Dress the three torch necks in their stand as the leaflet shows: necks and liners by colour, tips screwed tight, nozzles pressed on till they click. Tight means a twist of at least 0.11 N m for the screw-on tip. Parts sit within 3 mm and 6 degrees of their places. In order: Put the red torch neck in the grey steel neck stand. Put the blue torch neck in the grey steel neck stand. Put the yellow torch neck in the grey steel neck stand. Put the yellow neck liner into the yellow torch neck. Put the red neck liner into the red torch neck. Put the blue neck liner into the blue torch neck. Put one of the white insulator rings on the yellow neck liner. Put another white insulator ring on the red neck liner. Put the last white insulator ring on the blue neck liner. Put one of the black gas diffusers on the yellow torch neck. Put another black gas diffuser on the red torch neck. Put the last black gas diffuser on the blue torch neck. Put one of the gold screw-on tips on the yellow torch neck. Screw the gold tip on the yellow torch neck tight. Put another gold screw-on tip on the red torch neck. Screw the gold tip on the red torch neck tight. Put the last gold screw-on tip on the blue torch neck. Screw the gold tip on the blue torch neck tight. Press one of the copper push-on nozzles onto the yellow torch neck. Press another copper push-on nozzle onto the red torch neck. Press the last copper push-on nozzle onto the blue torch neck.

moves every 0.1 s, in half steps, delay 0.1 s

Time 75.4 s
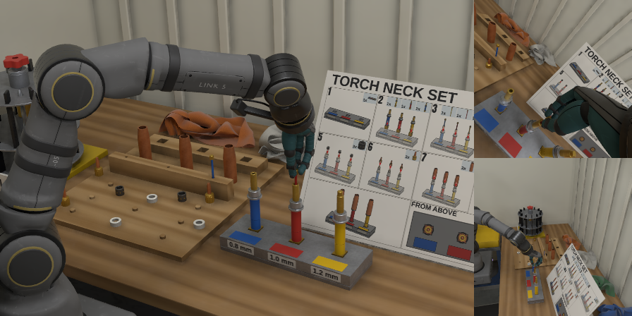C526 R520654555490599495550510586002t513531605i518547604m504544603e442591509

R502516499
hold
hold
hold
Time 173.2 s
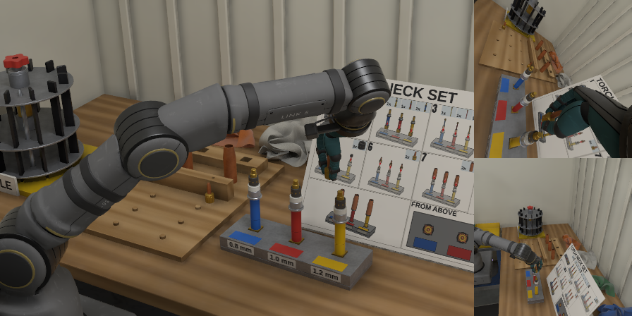C526 R536649545500600500477500597010t512528604i518552606m503550605e470612500

hold
R503502497
R502500499
hold
hold
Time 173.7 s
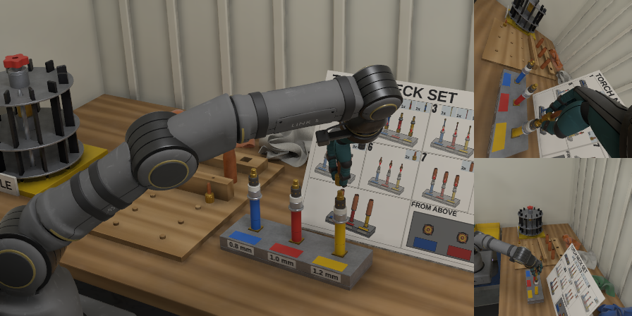C526 R538650543500600500477500597010t512528604i518552606m503550605e472614500

hold
hold
hold
hold
hold
hold
R499498502
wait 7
R500502500
R498504501
R498508501
R499512502i500492497m501498499
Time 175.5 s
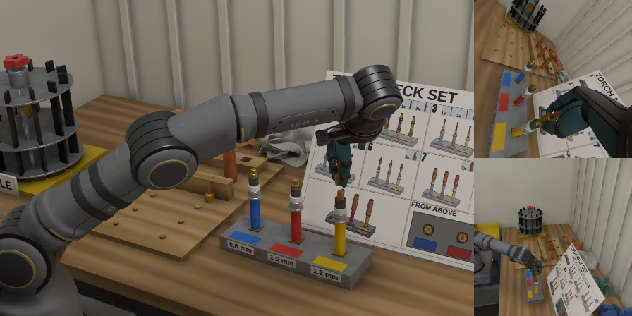C526 R538650543500600500477500597010t512528604i518552606m503550605e472614500

R501514502
R501516502
R500516500
R500516500
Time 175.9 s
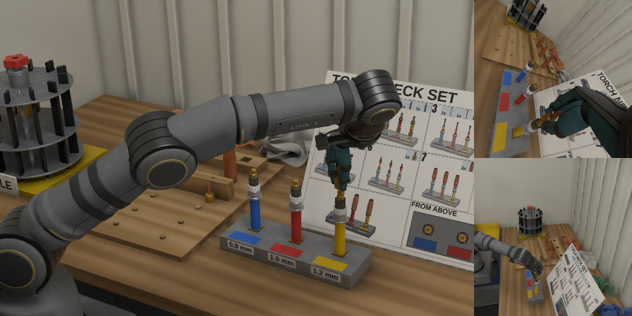C526 R538653543500600500477500597010t512528604i518552605m504550605e471614499

R500516500
R500514500
R500512500
R500510500
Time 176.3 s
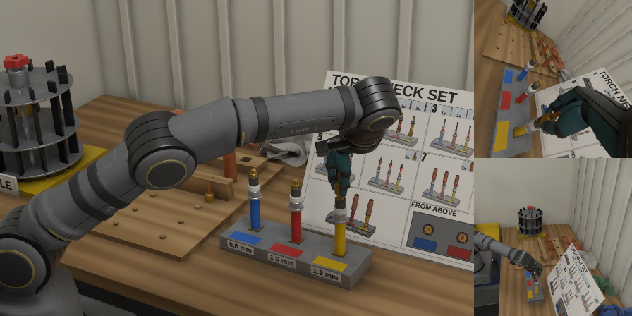C526 R538655543500600500477500597010t512528604i518552605m504550605e471614499

R501508502
hold
hold
hold
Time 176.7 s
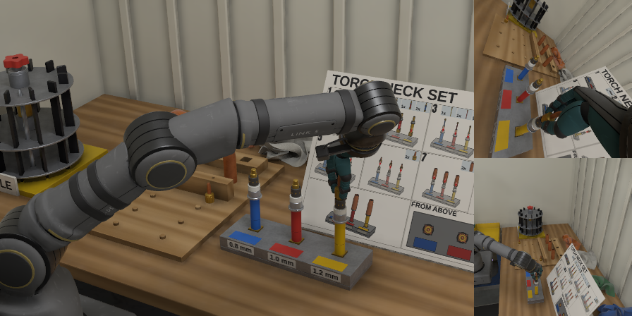C526 R538656543500600500477500597010t512528604i518552605m504550605e471614499

R498500501500528500500t502510497i499492497
R498500501501558502500t502512497i499491497
R498500501501596502500e418414475
R498500501500622500500
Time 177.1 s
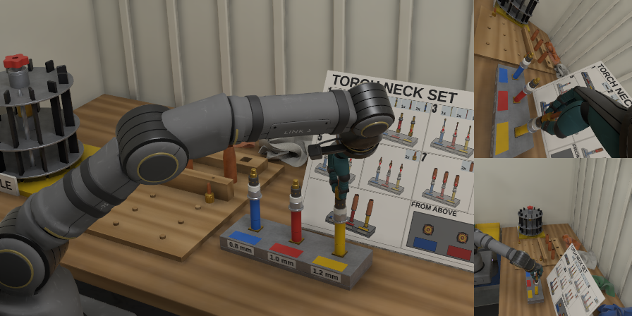C526 R538656544500600500499500600010t512528605i518551605m504550605e466607497

R498500501498640501500
R498500501500648500500
R498502501500646500500
R498502501499642498500
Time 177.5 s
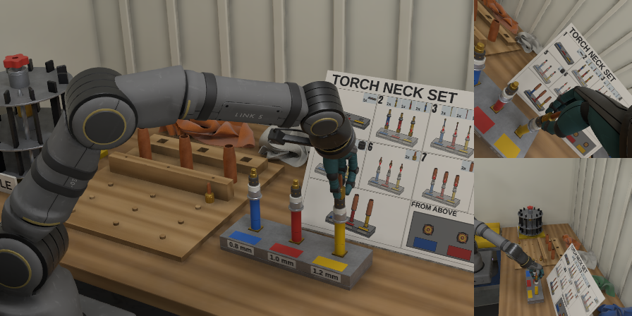C526 R538657544499600499567501574010t511528605i518551605m504550605e450594500

R499500502499636498500t504512496m500497499
R499500504501634498500
R501500504501634496500
R503500503499640496500
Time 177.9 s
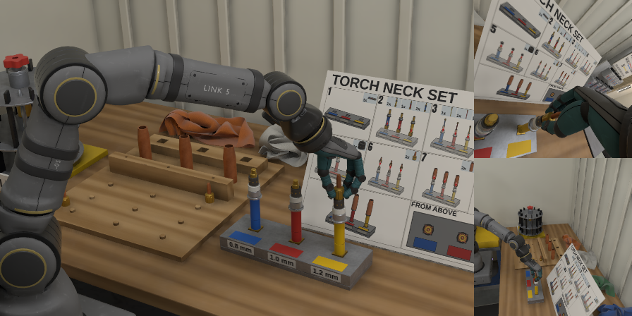C526 R537657544498600501599502513010t512528605i518551605m504550605e442591509

R505498503497648497500
R507498502495652497500
R507498502495654495500
R505500503495654497500
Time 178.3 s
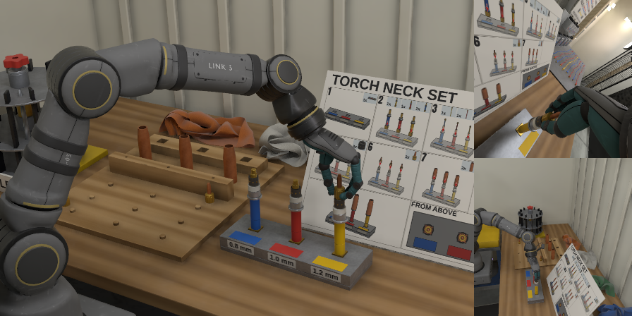C526 R538656544499600502580502441010t513528605i518552605m504550605e447596520

R501500504495646497500
R499500504496630499500
R497500503496600499500
R497500503498564501500
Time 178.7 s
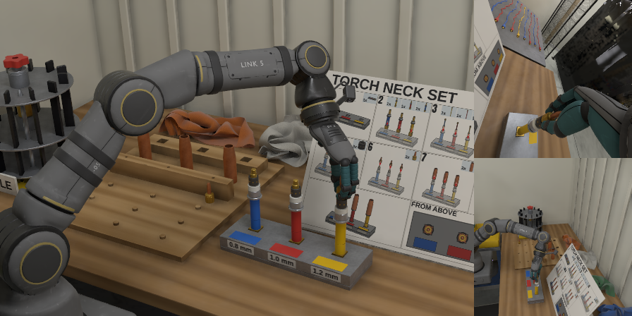C526 R539656544501600501522500403010t513528605i518552605m504550605e461612531

hold
R498500501
hold
hold
